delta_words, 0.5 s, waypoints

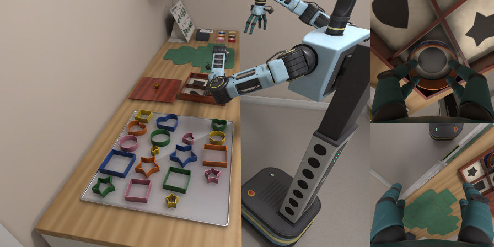R 415 428 1422, 0 100 0, -78 0 -63, 112, tips 19 -66 131, 19 66 131, -19 66 131, -19 -66 131. L 173 681 1145, 0 100 0, 77 0 63, 56, tips 19 37 131, 19 -35 131, -19 -33 131, -19 37 131. Base. Camera 1589, 0 63 78, 100 0 0

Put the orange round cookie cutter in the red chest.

R right 0 L left 1 down 12 tipaway 0 open 56t502533494i500455488m500452488r500544489 B500500500
